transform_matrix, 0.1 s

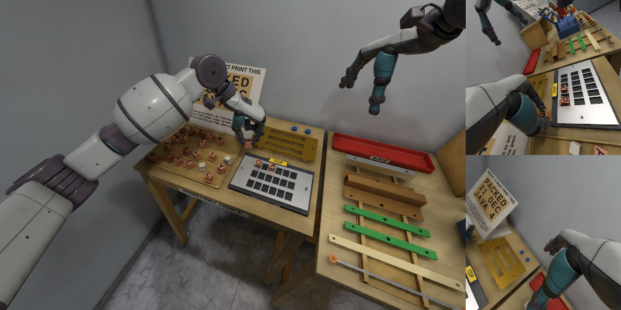R 685 -369 257, 0 0 -100, 100 0 0, 119, tips 21 -14 152, 30 130 154, 6 130 155. L 708 -79 85, -1 0 -100, -2 100 0, 4, tips 21 -41 153, 24 -76 154, 9 -55 79. Base. Head -3 46. Camera 243 -4 492, 70 -3 -72, -5 -100 0
right matrix: 0.000 1.000 0.000 0.685 1.000 0.000 0.001 -0.369 0.001 0.000 -1.000 0.257; gripper: 0.119; thumb: 0.021 -0.014 0.152; index: 0.030 0.130 0.154; middle: 0.006 0.130 0.155
left matrix: -1.000 -0.020 -0.008 0.708 -0.020 1.000 0.001 -0.079 0.008 0.001 -1.000 0.085; gripper: 0.004; thumb: 0.021 -0.041 0.153; index: 0.024 -0.076 0.154; middle: 0.009 -0.055 0.079
base: 0.000 0.000 0.000
head: -0.050 0.800

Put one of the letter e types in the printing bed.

right matrix: 0.000 1.000 0.001 0.685 1.000 0.000 0.000 -0.369 0.000 0.001 -1.000 0.257; thumb: 0.021 -0.013 0.152
left matrix: -0.983 -0.184 0.000 0.697 -0.184 0.983 0.000 -0.087 0.000 0.000 -1.000 0.085; gripper: 0.000; thumb: 0.022 -0.054 0.149; index: 0.026 -0.064 0.151
